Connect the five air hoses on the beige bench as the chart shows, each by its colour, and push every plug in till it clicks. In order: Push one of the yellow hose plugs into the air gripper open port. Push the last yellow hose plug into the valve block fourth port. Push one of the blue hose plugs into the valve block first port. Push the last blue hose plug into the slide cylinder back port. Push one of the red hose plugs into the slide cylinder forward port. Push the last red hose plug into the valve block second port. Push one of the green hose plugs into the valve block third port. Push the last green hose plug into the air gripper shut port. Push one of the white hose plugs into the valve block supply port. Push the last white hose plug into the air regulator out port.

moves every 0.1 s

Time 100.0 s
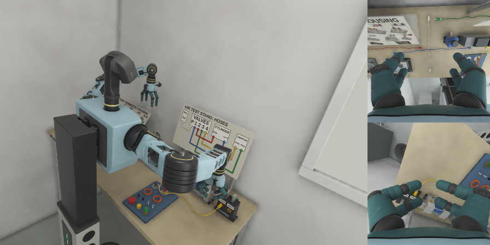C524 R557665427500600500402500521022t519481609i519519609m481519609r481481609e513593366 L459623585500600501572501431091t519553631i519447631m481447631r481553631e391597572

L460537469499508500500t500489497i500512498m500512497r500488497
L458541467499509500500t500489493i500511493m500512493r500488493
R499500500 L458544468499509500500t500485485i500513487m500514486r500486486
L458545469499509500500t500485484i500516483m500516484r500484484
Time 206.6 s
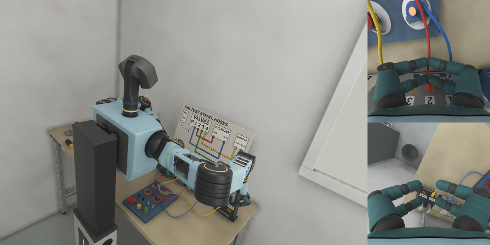C524 R579665420500600500402500521022t519481609i519519609m481519609r481481609e536593360 L505709512507600506430500571000t519506610i519493609m481493609r481506609e454619556

L505500507
L504500506
L504500506
hold
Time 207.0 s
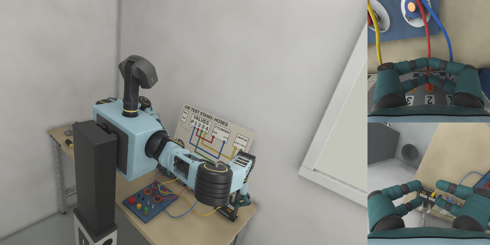C524 R579665420500600500402500521022t519481609i519519609m481519609r481481609e536593360 L506709512507600506430500572000t519506610i519493609m481493609r481506609e454619556

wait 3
L503500504
L502500503
L500500502
L499500501
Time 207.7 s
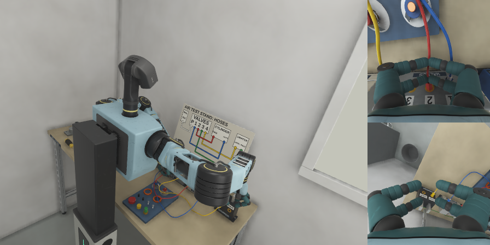C524 R579665420500600500402500521022t519481609i519519609m481519609r481481609e536593360 L506709512507600506430501571000t519506610i519493609m481493609r481506609e454619556

L499499499
L498499498
L497499497
L496499497
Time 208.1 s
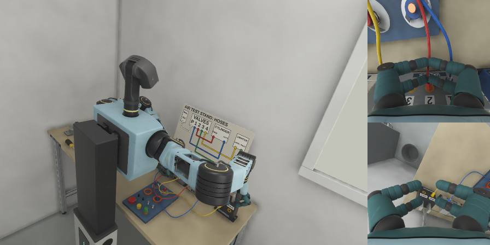C524 R579665420500600500402500521022t519481609i519519609m481519609r481481609e536593360 L506709512507600506430500571000t519506610i519493609m481493609r481506609e454619556

hold
Lt500495497i500507496m500506496r500494496
Lt500495496i500507495m500507495r500493495
Lt500494496i500508495m500508495
Lt500494495i500509493m500509493r500492494
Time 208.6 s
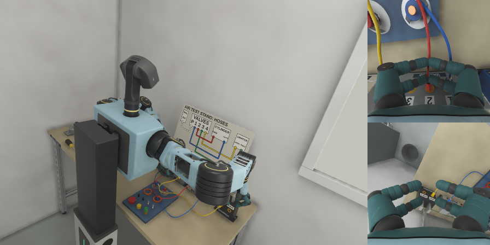C524 R579665420500600500402500521022t519481609i519519609m481519609r481481609e535593359 L505709512507600506430500571000t519506610i519493609m481494609r481506609e454619556

hold
Li500509494m500508494
Lt500499497i500504496m500503496r500497496
Lt500507499i500495499m500494499r500506499
Lt500512500i500489500m500488500r500512500
Lt500512500i500488500m500488500r500512500
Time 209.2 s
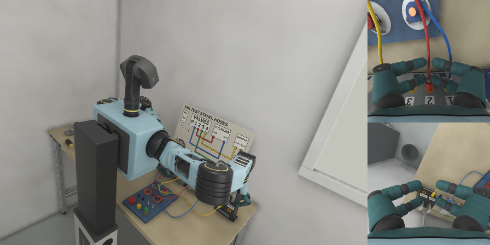C524 R579665420500600500402500521022t519481609i519519609m481519609r481481609e535593359 L505709511507600506430500572012t519514609i519487609m481486609r481514609e454619556

hold
Lt500503500i500496500r500504500
Lm500499500r500501500
hold
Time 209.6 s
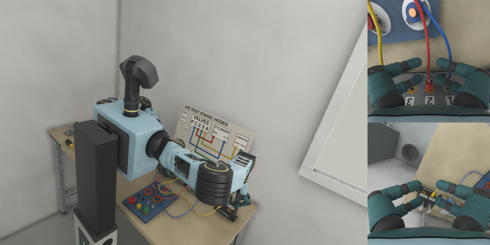C524 R579665420500600500402500521022t519481609i519519609m481519609r481481609e536593359 L505709511507600506430500572022t519519609i519481609m481481609r481519609e454619556

hold
hold
L499489500e500491501
L498478500500499500500
L495461504498495501500
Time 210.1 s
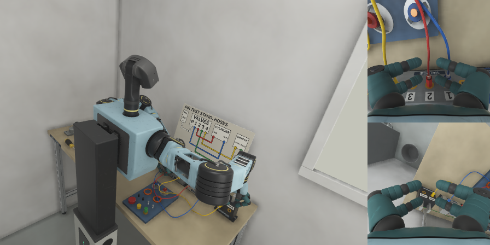C524 R579665420500600500402500521022t519481609i519519609m481519609r481481609e536593359 L505706511507600506430500571022t519519609i519481609m481481609r481519609e453618557

L490450508497491502500
L482444517495486504500
L475446524495483504500
L470456530495480504500e454476515
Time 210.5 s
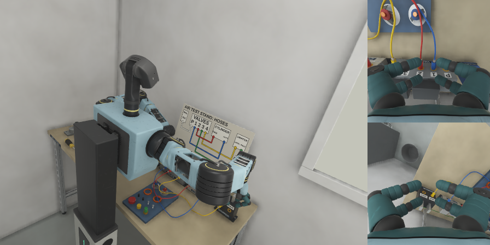C524 R579665420500600500402500521022t519481609i519519609m481519609r481481609e536592360 L500690516503600502420501561022t519519609i519481609m481481609r481519609e445610561

L468466534496478503500
L467476538498476502500
L468481542499475501500
L468484546500475501500
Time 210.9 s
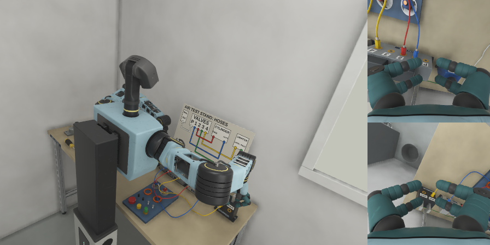C524 R579665420500600500402500521022t519481609i519519609m481519609r481481609e536593359 L491682528502600500408502539022t519519609i519481609m481481609r481519609e429605565

L469486549500475501500
L470488552500475501500e450496498
L472490554500475501500
L475491554500475501500
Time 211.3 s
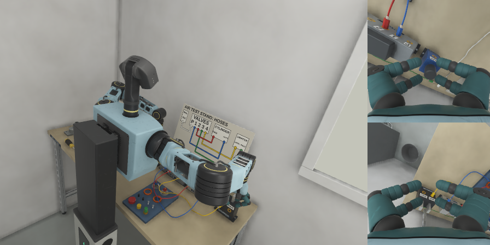C524 R579665420500600500402500521022t519481609i519519609m481519609r481481609e536593359 L483678544501600500401501514022t519519609i519481609m481481609r481519609e413604566

L478492553500475501500
L482494551500475500500
L486496549500475500500
L492499546501475500500
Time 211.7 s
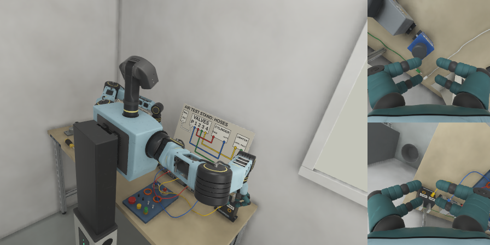C524 R579665420500600500402500521022t519481609i519519609m481519609r481481609e535593359 L478676560501600499401501487022t519519609i519481609m481481609r481519609e404605565

L497502543501475501500
L503507543501475501500e508500502
Re501497501 L507513544501475500500
L511521546501476500500
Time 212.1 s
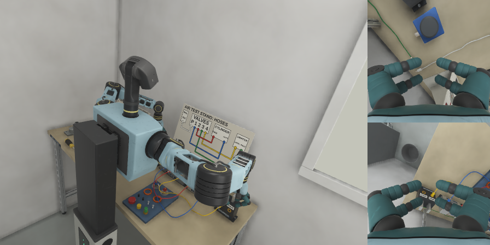C524 R579665420500600500402500521022t519481609i519519609m481519609r481481609e535594359 L480679574500600499408500462022t519519609i519481609m481481609r481519609e405605565

L514528546501476500500
L515534543501476500500
L516538538501476499500
L516543531501477499500
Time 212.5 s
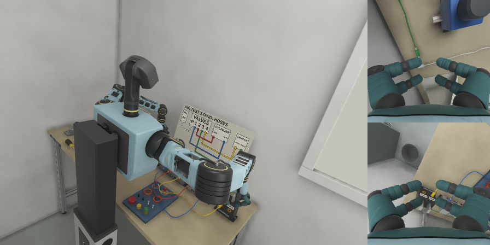C524 R579665420500600500402500521022t519481609i519519609m481519609r481481609e536593360 L485689587500600499420499439022t519519609i519481609m481481609r481519609e414608566

L516548522501480499500
L518554511501485499500
L521557502501490499500
L520552496501494499500e534526495
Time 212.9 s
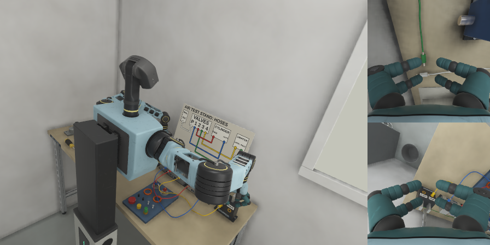C524 R579665420500600500402500521022t519481609i519519609m481519609r481481609e535593360 L491705591500600499432499427022t519519609i519481609m481481609r481519609e425616566

L516543492501496499500
L510527493
hold
hold
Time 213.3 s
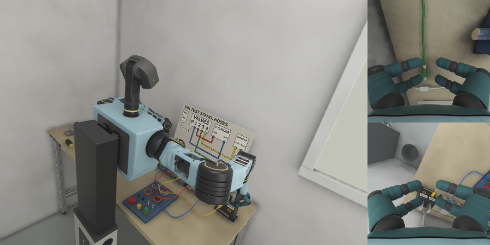C524 R579665420500600500402500521022t519481609i519519609m481519609r481481609e535592360 L494714589500600500434500425022t519519609i519481609m481481609r481519609e431622565

hold
L499501499
hold
hold
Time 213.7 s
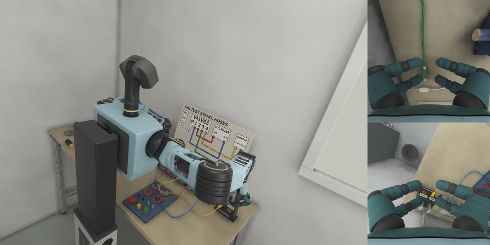C524 R579665420500600500402500521022t519481609i519519609m481519609r481481609e535592360 L494714589501600500433500425022t519519609i519481609m481481609r481519609e431622565

L502503500
L504507501
L506510501
L506512502
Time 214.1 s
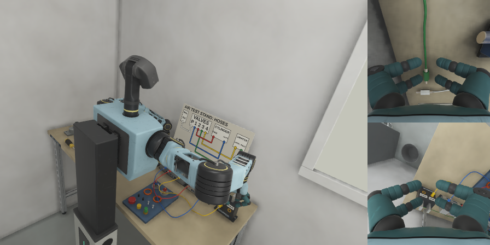C524 R579665420500600500402500521022t519481609i519519609m481519609r481481609e535592360 L496716589501600500433500425022t519519609i519481609m481481609r481519609e433623564

L504513501
L502514501
L500515501
L500514500
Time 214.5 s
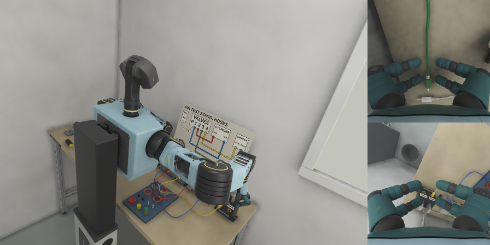C524 R579665420500600500402500521022t519481609i519519609m481519609r481481609e535592360 L497721589501600499433500425022t519519609i519481609m481481609r481519609e436626563

L499510500
hold
hold
hold
Lt500495500i500505500m500505500r500495500
